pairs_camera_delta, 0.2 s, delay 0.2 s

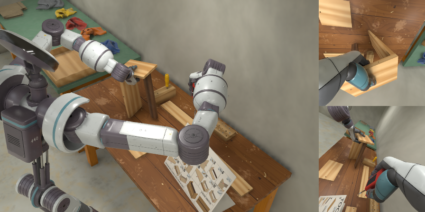R 192 -64 1689, 1 76 65, -35 -60 71, 35, tips 20 30 153, 29 86 155, 5 86 154. L -145 -224 1958, 30 -61 74, -14 -79 -60, 8, tips 23 -47 153, 31 -75 154, 7 -76 154. Base. Camera 1500, -1 -75 -66

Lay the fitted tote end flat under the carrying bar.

R: position x=+0 y=-2 z=-1 rotation rx=+0.1 ry=+0.0 rz=-0.1 grip=-15 thumb thumb_x=+6 thumb_y=+46 thumb_z=-19 index index_x=+0 index_y=-32 index_z=-11 middle middle_x=+2 middle_y=-18 middle_z=-6 | L: position x=+31 y=+19 z=-10 rotation rx=+3.1 ry=-3.6 rz=+3.3 grip=-8 thumb thumb_x=+6 thumb_y=-45 thumb_z=-25 index index_x=-3 index_y=+31 index_z=-15 middle middle_x=+0 middle_y=+15 middle_z=-7 | base forward=+0 left=+0 turn_left=+0.0
